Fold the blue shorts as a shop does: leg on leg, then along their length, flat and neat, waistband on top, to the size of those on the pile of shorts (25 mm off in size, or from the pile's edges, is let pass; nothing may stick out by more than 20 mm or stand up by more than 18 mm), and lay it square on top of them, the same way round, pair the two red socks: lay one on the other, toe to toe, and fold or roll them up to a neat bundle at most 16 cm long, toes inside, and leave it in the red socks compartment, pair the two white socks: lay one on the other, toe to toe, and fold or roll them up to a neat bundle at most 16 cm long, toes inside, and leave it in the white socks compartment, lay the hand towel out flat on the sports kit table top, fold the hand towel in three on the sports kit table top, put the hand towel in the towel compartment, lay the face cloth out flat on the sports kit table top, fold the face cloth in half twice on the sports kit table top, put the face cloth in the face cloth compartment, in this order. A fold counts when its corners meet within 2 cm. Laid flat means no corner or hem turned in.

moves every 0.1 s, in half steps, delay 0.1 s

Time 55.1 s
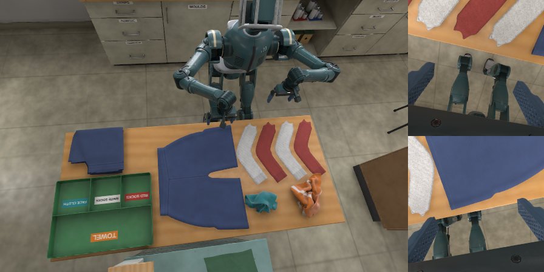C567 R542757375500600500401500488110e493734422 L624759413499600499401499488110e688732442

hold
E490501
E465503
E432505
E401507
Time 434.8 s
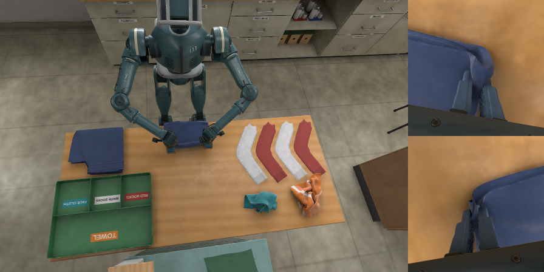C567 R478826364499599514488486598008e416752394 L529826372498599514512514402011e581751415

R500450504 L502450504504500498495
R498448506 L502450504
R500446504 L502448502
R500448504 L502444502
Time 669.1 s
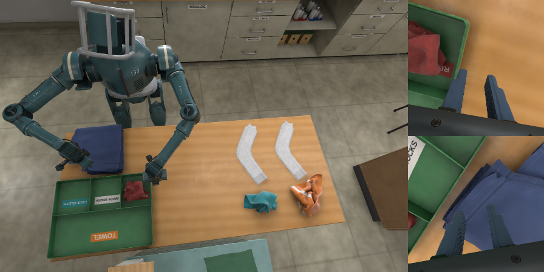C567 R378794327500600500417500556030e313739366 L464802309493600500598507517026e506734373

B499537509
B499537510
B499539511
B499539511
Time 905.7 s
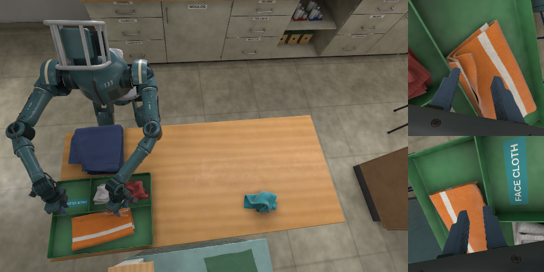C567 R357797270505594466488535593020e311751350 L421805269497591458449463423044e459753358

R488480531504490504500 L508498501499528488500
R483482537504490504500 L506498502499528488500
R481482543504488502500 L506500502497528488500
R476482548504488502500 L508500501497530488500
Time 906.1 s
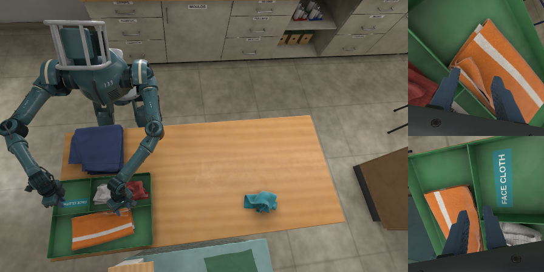C567 R354793278504595468480532593020e304749352 L422805270496590457430467436044e461753358

R474480552504490504500 L508500499499530488500
R472478554506490504500 L506498500499528488500
R472476556506488504500 L504498500497528488500
R472476558504488504500 L506500500497528488500
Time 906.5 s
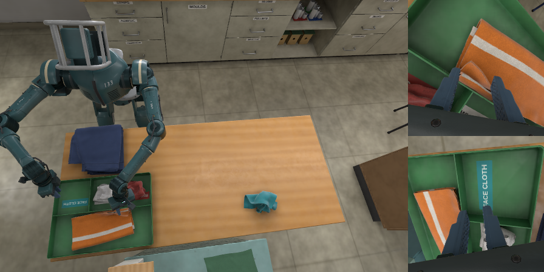C567 R349789289504596471472529591020e294747357 L424805270495590457415473454044e463753359

R474480556504490504500 L506502500499526488500
R478484549504492502500 L504502500499522490500
R483486541504494502500 L504500500499518492500
R486488531504494502500 L504500500498514494500
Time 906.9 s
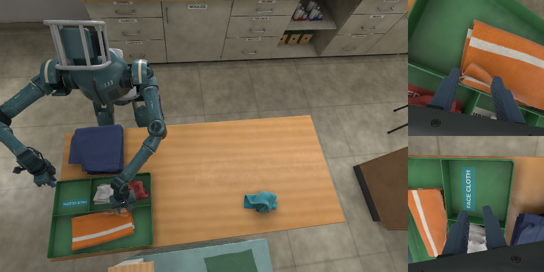C567 R344784300504596473465527590020e285746362 L425805270495590456407480470044e464753359

R491492517 L502500500
R498498506
hold
hold
hold
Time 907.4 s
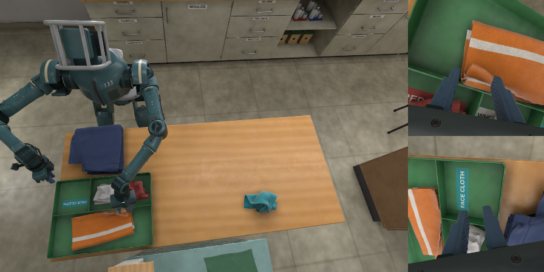C567 R342783304503597474463525589020e282745364 L425805270494590456405482475044e465753359

L502500500
L506500500 B499500498
L514500499500498500500 B498500495
L522500500500496500500 B497501490
L532500498500494500500 B496501487
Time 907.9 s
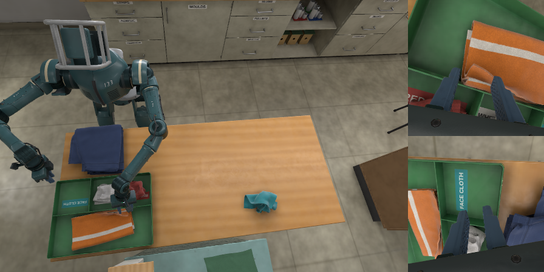C567 R341783304503597474463525590020e282745365 L425805270494590456405482475044e465753360

L540500498500494500500 B494501484
L544500498500492500500 B493501481
L548498500500492500500 B493501479
L550500499500492500500 B493501478
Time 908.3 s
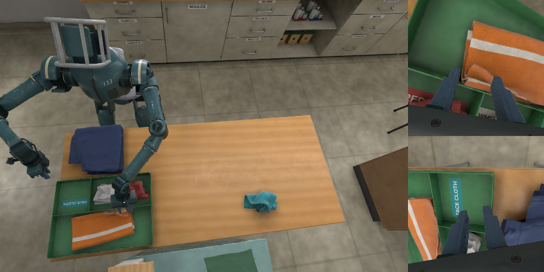C567 R334783309502597474468525591020e279745372 L425805270494590456405482475044e466753359

L552500498500492500500 B493501479
L548500498500492500500 B493501479
L546500499500492500500 B493501480
L542500498500492500500 B494501482
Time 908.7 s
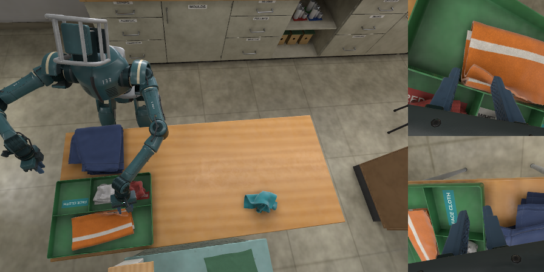C567 R326783316500597474474525593020e275745382 L425805270494590456405482475044e466752359

L538500498500494500500 B495501484
R500500500 L528500498500496500500 B496500487
L518500499500496500500 B497500491
L510500499
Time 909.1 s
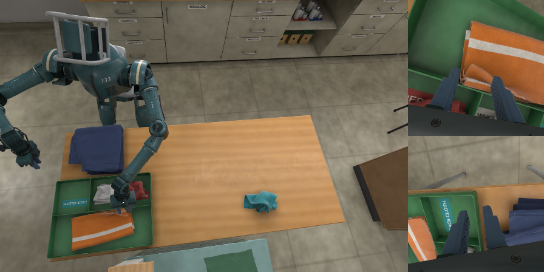C567 R321783320499597474478525594020e272745390 L425805270494590456405481476044e466752359

L508502501 B499500499
L510502503500498500500 B500500498
L512500503 B500500496
L516498502500498500500 B499500494
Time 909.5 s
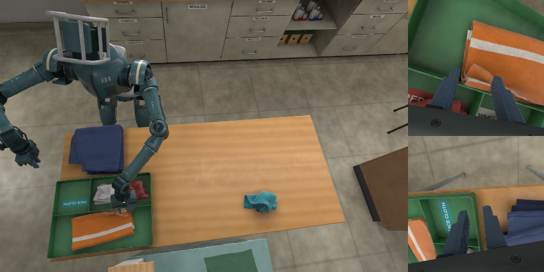C567 R320783322499597474479525594020e272745392 L425805270494589456405481475044e467752359

L521500504500496500500 B499500492
L525500505500496500500 B499500489
L531500505502496500500 B499501487
L535500506502494500500 B499501486
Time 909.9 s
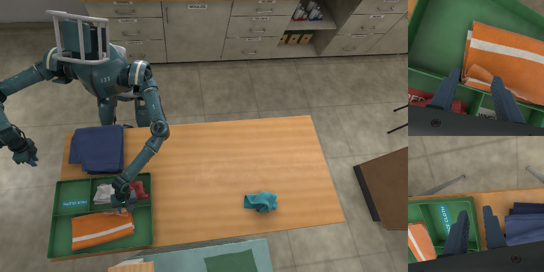C567 R316783324498597474481525595020e270745395 L426805270494590456405482475044e468752358

L541500509500492500500 B498500484
L544500508500492500500 B498500482
L546500509500492500500 B498500480
L550500508500492500500 B498501480
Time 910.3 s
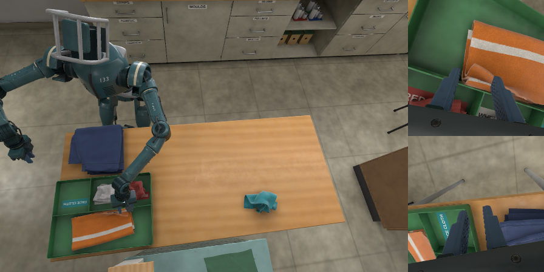C567 R311783327497597474485525596020e268745401 L426805270494590456405482475044e469752357

L554502508500492500500 B498501479
L555500511500492500500 B498500477
L558500512500490500500 B498500476
L558500511500490500500 B498500476
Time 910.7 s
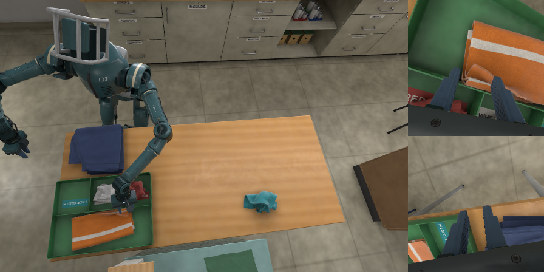C567 R303783334495597474492525596020e265745409 L425805270494590456405481475044e471752356

L560500509500490500500 B498501476
L561500510500490500500 B498501476
L560500512500490500500 B498501475
L560500511500490500500 B498500476
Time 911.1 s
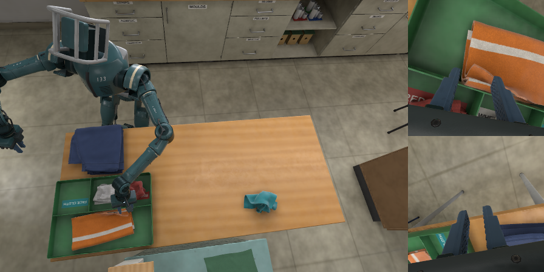C567 R295783341493597475499525597020e263745419 L426805270494590456405481475044e473752355

L556500511502492499500 B498500476
L556500510502492499500 B498500477
L553500510500492500500 B498501478
L553500509500490500500 B498501479
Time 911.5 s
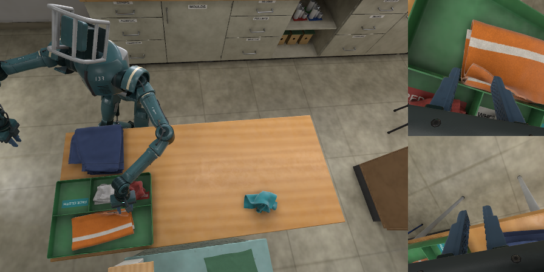C567 R288783349492597475506525597020e261745428 L425805270494590456405482475044e474752353

L549500508500492500500 B498500480
L544500507500492500500 B498500481
L541500508500494500500 B498500482
L539500508500494500500 B498501484
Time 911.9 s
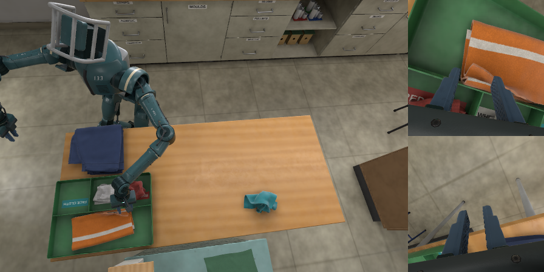C567 R282783356490597476512525596020e260745437 L425805270494590456405482475044e475752353

L534500506500494500500 B499500486
L531500505500494500500 B499500488
L524502503 B499500490
L520500503500498500500 B499500492
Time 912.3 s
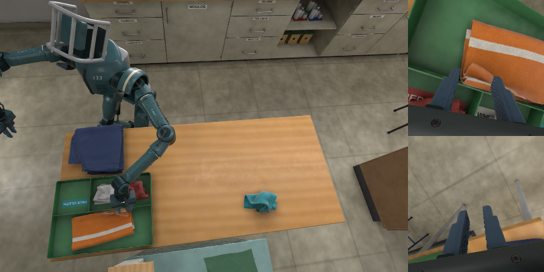C567 R279783360489597476516525596020e260745443 L425805270494590456405481475044e476752352

L514500501500498500500 B500500494
L507500501 B500500496
L503500501
L503500501
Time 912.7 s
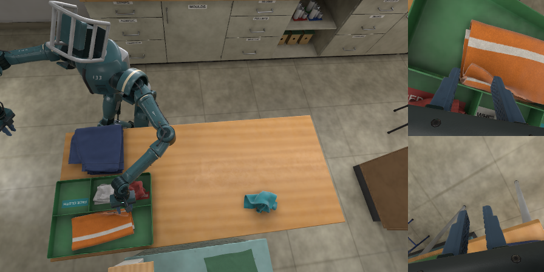C567 R277783362489597476517525595020e260745446 L425805270494590456405481476044e476752352

hold
hold
hold
L502504487
L506508474503500501500
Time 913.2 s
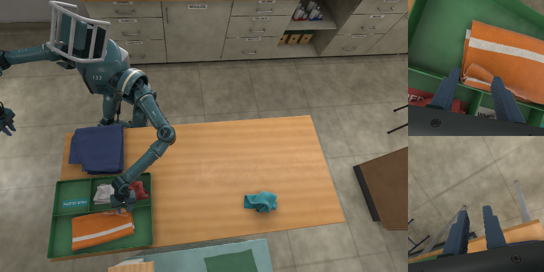C567 R277783362489597477517525595020e260745446 L425805270494590456405481476044e476752352

L508514464504500503500
L508518459505500504500
L508522461
L509524463504498503500
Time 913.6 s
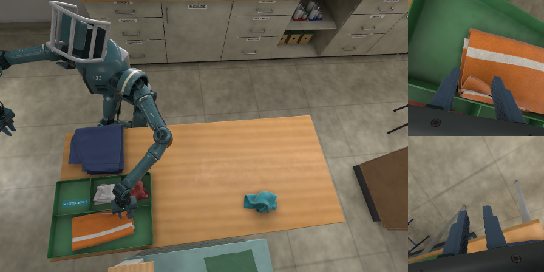C567 R277783362489597476517525595020e260745446 L426808263492591458405481475044e471753349

L508526468505498504500
L505528472
L504532477504500503500
L501534481
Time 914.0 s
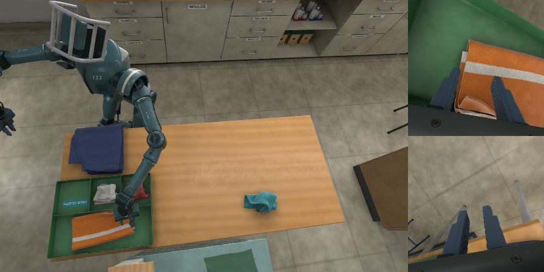C567 R277783362489597476517525595020e260745446 L428814256490592461406479474044e464756346

L500540484503500501500
L500540487503502501500
L500536491503502501500
L500526496
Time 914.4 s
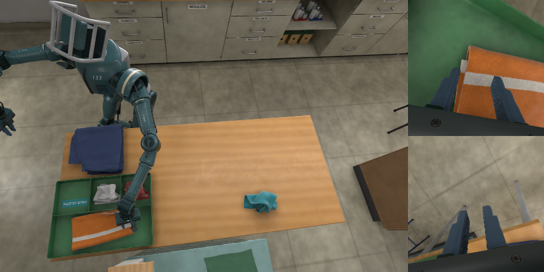C567 R277783362489597476517525595020e260745446 L428822253489592464406479474044e456760343

hold
hold
L502500499
hold
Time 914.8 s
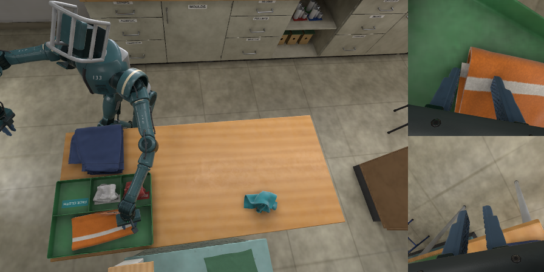C567 R277783362489597476517525595020e260745446 L428825252489593464406479474044e454761343

hold
L501504502
L504506503
hold
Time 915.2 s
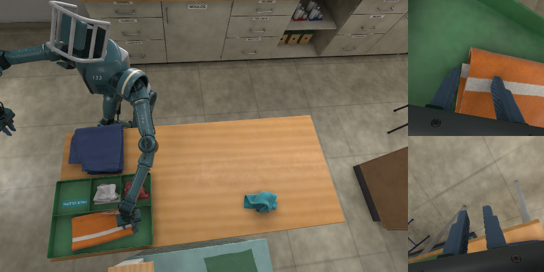C567 R277783362489597476517525595020e260745446 L428825252489593464406479474044e454762343

L503502501
hold
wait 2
L500504500
L500506500
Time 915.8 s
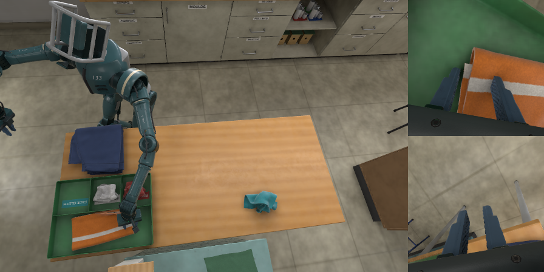C567 R277783362489597477517525595020e260745446 L429826252489593464406479474044e455762343

L500508500
L500506500
L500508500
hold
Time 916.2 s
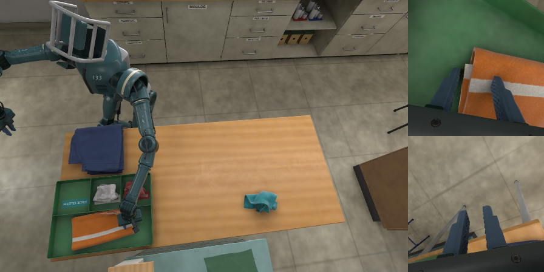C567 R277783362489597476517525595020e260745446 L429827252489593464406479474044e454762343

hold
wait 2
L497508499503500501460
L492508498501500502460
L484508495501500502490
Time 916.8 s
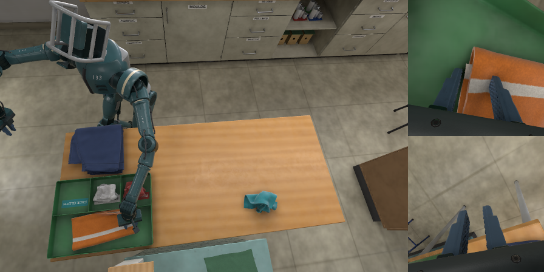C567 R277783362489597476517525595020e260745446 L429827252489593465406479474035e454762343

L484506495500500500490
L485506497500500500490
L484506495500500500490
L487508498502500499490
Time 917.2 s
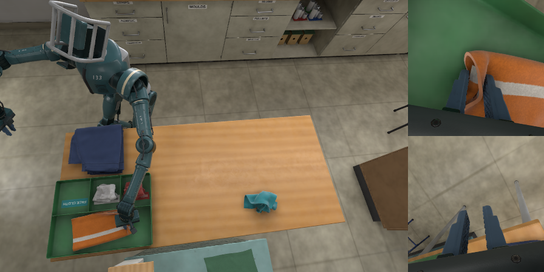C567 R277783362489597476517525595020e260745446 L426827251489593464406478474020e451763342

L491508500502500499490
L498510501502500499494
L501510502500500500494
hold
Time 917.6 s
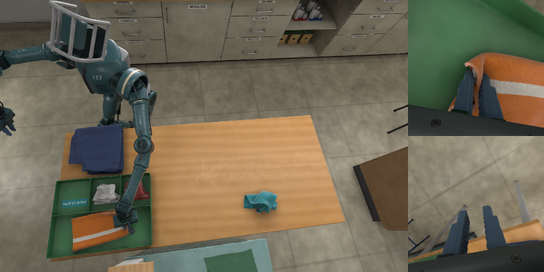C567 R277783362489597476517525595020e260745446 L424827251488593464406478474009e449763342

L503510501
hold
hold
L503496496497502499500
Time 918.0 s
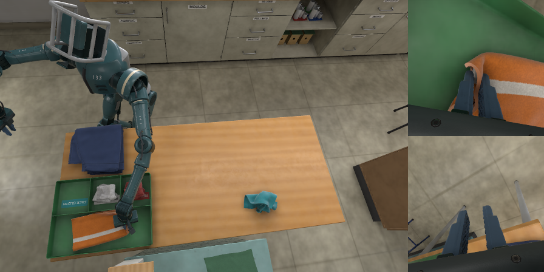C567 R277783362489597476517525595020e260745446 L424827251488592463406478474009e449763342

L503490494495502498500
L505484488492502498500
L502478483488504500500
L502476478484506500500
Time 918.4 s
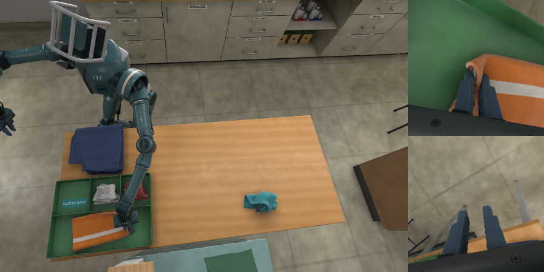C567 R277783362489597477517525595020e260745446 L425824249488591459406477476008e451762342

L504478477482506501500
L504482475482508501500
L505484472480508502500
L503490476485506501500
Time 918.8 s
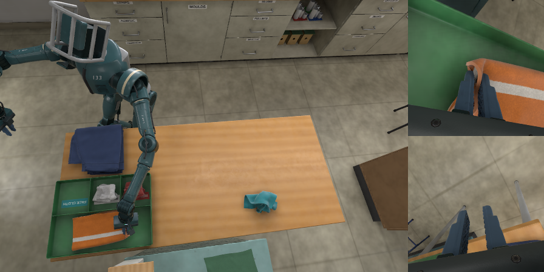C567 R277783362489597476517525595020e260745446 L425820244485585449405474484008e454761343

L502494483489504501500
L500498491
L500498496497502499500
L499500498
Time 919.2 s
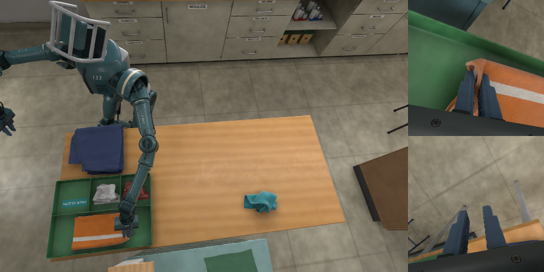C567 R277783362489597476517525595020e260745446 L426819241484581444404473488008e454762343

L500500500
hold
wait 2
L501508502498500501500
L503514501
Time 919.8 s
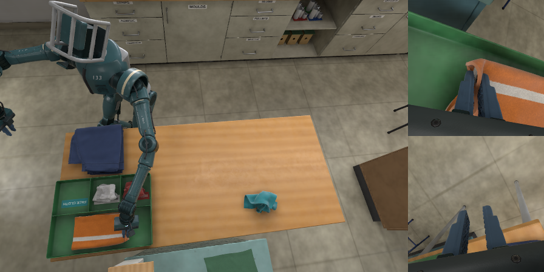C567 R277783362489597477517525595020e260745446 L426819241484581444404473489008e454762343

L503518501
L501516497499500503500
L502516499
L504516500498500501500
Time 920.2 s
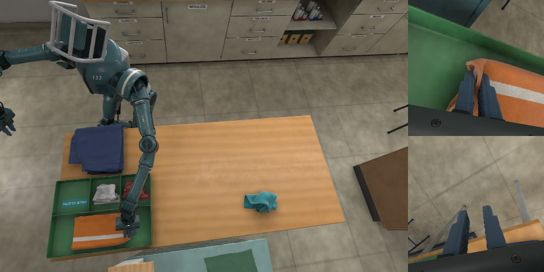C567 R277783362489597476517525595020e260745446 L426822241483580443405472489008e454764343

hold
hold
hold
L504500500500500500539
L508500502
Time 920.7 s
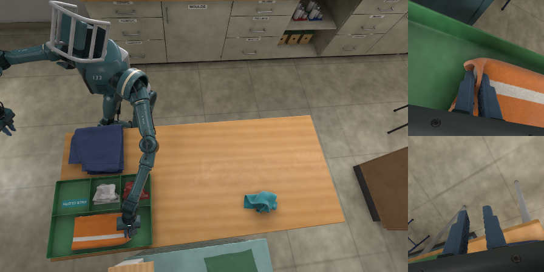C567 R277783362489597476517525595020e260745446 L427824241483580442405472489008e454765344

L508500502
L508500502
L508500502
L508500502
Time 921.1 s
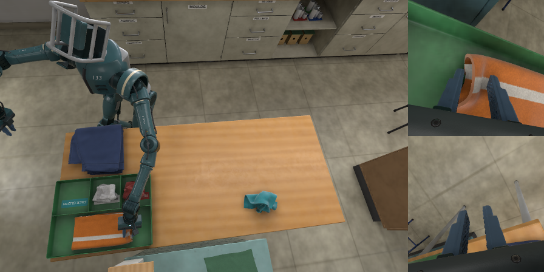C567 R277783362489597476517525595020e260745446 L428824242483580442405472489038e456765344

L505500502
hold
hold
hold
L503486505505498497500
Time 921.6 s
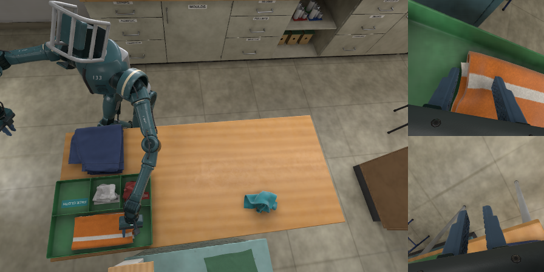C567 R277783362489597477517525595020e260745446 L429824242483580442405471489047e457764344

L503472510512498493500
L503460519519498489500
L502458529525500491500
L500460537527500492500
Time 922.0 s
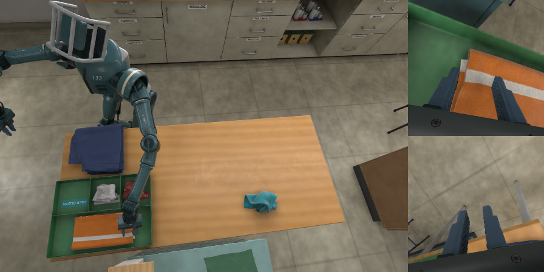C567 R277783362489597477517525595020e260745446 L430819244487585449404477486047e456761343

L494466544531502494500
L489472551531502494500
L488476554529502495500
L493482545523500496500
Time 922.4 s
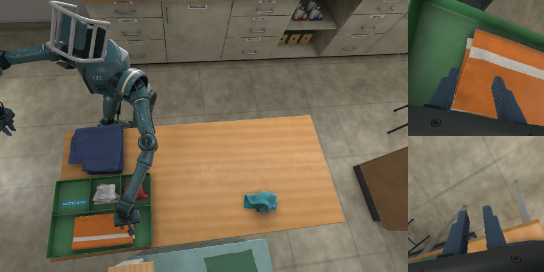C567 R277783362489597477517525595020e260745446 L429811253491594468403485483047e454755342

L495490532517500498500
L498498517
L498500505
hold
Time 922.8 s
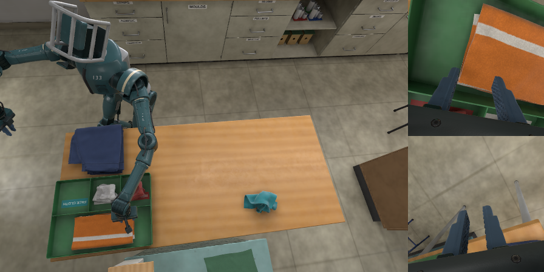C567 R277783362489597477517525595020e260745446 L428809260493598480402489481047e455753342

hold
L496508489494500501540
L491516475486500503540
L486524466478502505538
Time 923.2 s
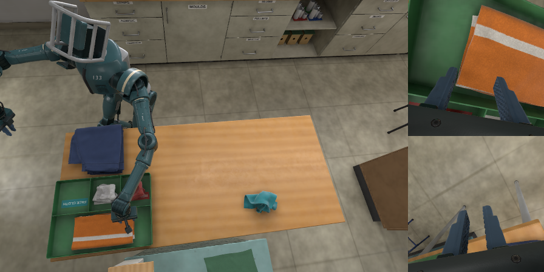C567 R277783362489597476517525595020e260745446 L428810259492597477402488482056e455753342

L485526460472502504500
L485528456471502505500
L484526454471502505500
L486522462475500504500
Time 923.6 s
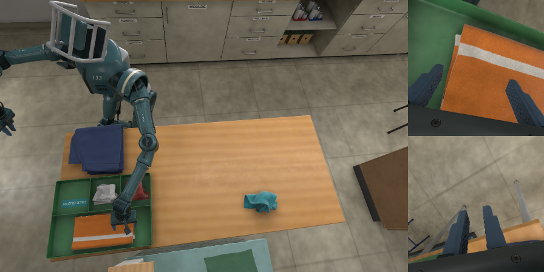C567 R277783362489597476517525595020e260745446 L424815250488591459403481486090e455757343

L490516474483500502500
L495508487491500500500
hold
L502500499498500501500
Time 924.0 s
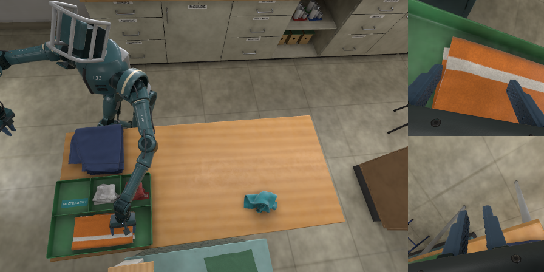C567 R277783362489597477517525595020e260745446 L422818245487586450403479488090e454760343

hold
L500500500
hold
L499508498
L501516497
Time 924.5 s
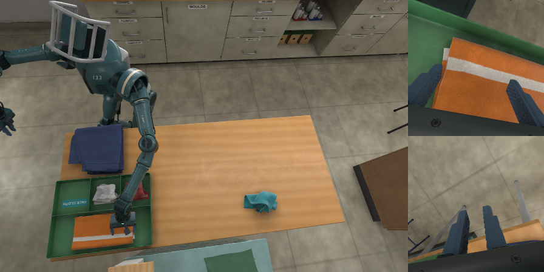C567 R277783362489597477517525595020e260745446 L423818245487585449403478488090e454760343

L500520496
L502518495
L500516496
L501516497
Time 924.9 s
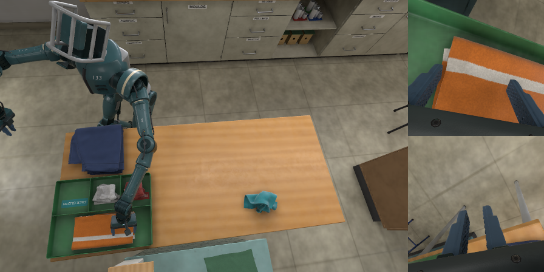C567 R277783362489597476517525595020e260745446 L423822244487585449403478488090e452762342

hold
L500504500
hold
hold
hold
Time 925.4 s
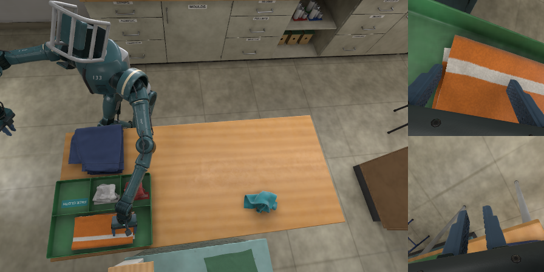C567 R277783362489597476517525595020e260745446 L423824244487585449403478488090e451763342

L500502500
hold
L500504500
hold
L500504500
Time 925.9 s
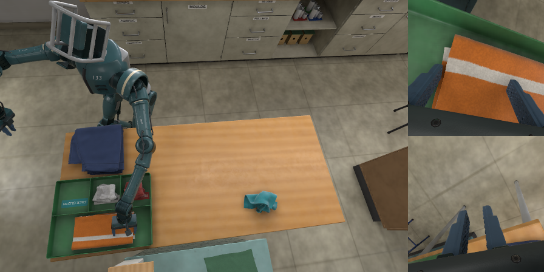C567 R277783362489597476517525595020e260745446 L423824244487585449403478488090e450763342

hold
L500504500
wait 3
L499502498
L499502494
